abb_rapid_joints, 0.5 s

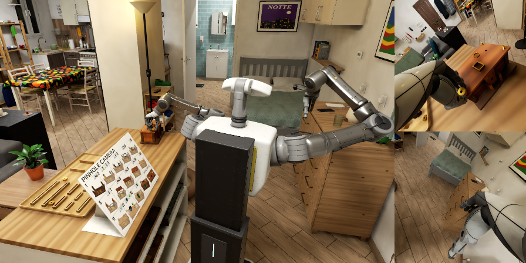R joints 76 71 -30 111 -102 102 -129, 546 -239 327, 0 0 -100, 100 0 0, 104, tips 9 -10 133, 25 112 135, 7 113 135, -11 113 131. L joints 76 14 92 110 -72 -73 -14, 354 672 120, 0 0 -100, 5 -100 0, 16, tips 16 -33 134, 26 -65 136, 6 -67 136, -12 -46 60. Torso joints 696. Base. Camera -877 -262 808, 81 40 -42, 44 -90 0
T_ROB_R: MoveAbsJ [75.6,70.7,-30.4,111.1,-102.3,102.2,-128.7], vmax, fine, tool0;
T_ROB_R: g_MoveTo 103.7;
T_ROB_R: Set_thumb [8.8,-10.0,133.1];
T_ROB_R: Set_index [24.9,112.2,134.9];
T_ROB_R: Set_middle [6.5,112.7,135.3];
T_ROB_R: Set_ring [-11.4,113.1,131.3];
T_ROB_L: MoveAbsJ [76.0,13.7,91.6,109.7,-72.0,-72.9,-14.2], vmax, fine, tool0;
T_ROB_L: g_MoveTo 16.2;
T_ROB_L: Set_thumb [15.7,-33.4,134.0];
T_ROB_L: Set_index [26.3,-65.1,136.1];
T_ROB_L: Set_middle [6.3,-66.5,135.5];
T_ROB_L: Set_ring [-11.5,-46.5,59.8];
Set_torso [696.4];
Set_base [0.0,0.0,0.0];

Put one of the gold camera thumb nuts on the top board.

T_ROB_L: MoveAbsJ [75.2,26.1,93.1,112.5,-48.1,-99.9,-70.9], vmax, fine, tool0;
T_ROB_L: g_MoveTo 0.9;
T_ROB_L: Set_thumb [14.7,-45.4,131.0];
T_ROB_L: Set_index [24.5,-56.5,133.6];
T_ROB_L: Set_middle [6.9,-60.0,132.2];
T_ROB_L: Set_ring [-11.6,-46.3,60.0];
Set_base [0.1,0.0,0.0];
